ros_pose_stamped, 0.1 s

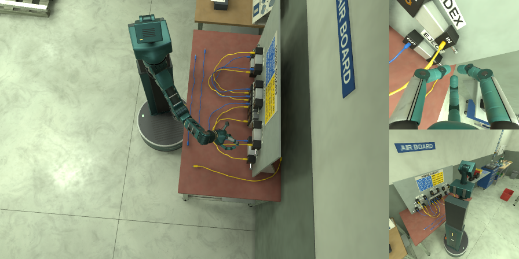R 578 359 301, 48 75 -46, 85 -27 45, 16, tips 0 -17 153, 14 8 152, -14 8 153. Base. Camera 973 -48 2122, -29 10 -95, 25 97 3
pose: {position: {x: 0.5781, y: 0.3589, z: 0.3008}, orientation: {x: -0.617, y: -0.594, z: -0.503, w: 0.121}}
gripper: {position: 0.0163}
thumb: {thumb_x: 0.0000, thumb_y: -0.0167, thumb_z: 0.1529}
index: {index_x: 0.0143, index_y: 0.0082, index_z: 0.1521}
middle: {middle_x: -0.0140, middle_y: 0.0081, middle_z: 0.1527}
base: {forward: 0.0000, left: 0.0000, turn_left: 0.000}

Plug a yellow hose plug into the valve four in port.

pose: {position: {x: 0.5863, y: 0.3253, z: 0.3115}, orientation: {x: -0.668, y: -0.542, z: -0.503, w: 0.080}}
gripper: {position: 0.0166}
thumb: {thumb_x: 0.0000, thumb_y: -0.0166, thumb_z: 0.1529}
index: {index_x: 0.0142, index_y: 0.0086, index_z: 0.1521}
middle: {middle_x: -0.0137, middle_y: 0.0085, middle_z: 0.1527}
base: {forward: 0.0000, left: 0.0000, turn_left: 0.001}
